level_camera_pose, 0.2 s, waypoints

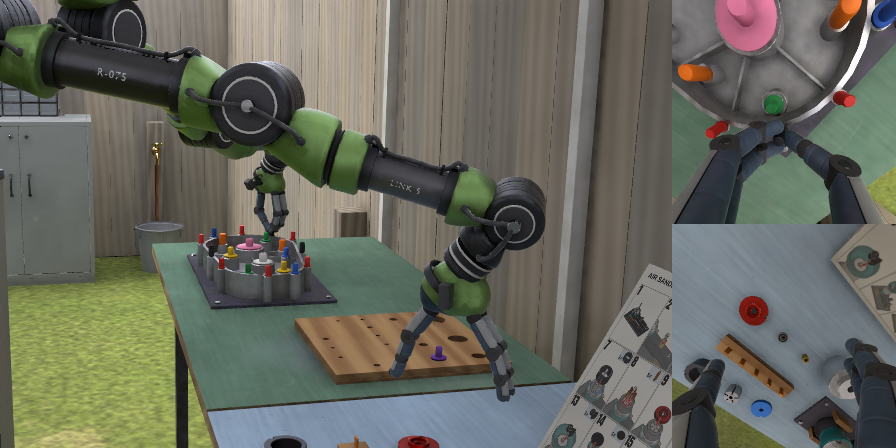R 160 434 1145, 0 100 -1, 90 0 -44, 126, tips 0 -75 146, 12 74 147, -12 74 147. L -152 484 2296, 4 100 -6, -73 7 68, 0, tips 0 8 145, 12 -9 147, -12 -6 146. Base. Camera 567, 1 20 98, 100 -3 0
R540608536500600499590500456126t500500500i500500500m500500500 L462621824504600494427507568000t500500500i500500500m500500500 B500500500

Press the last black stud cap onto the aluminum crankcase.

L462620824504600494427507568000t500495498i500506498m500503499
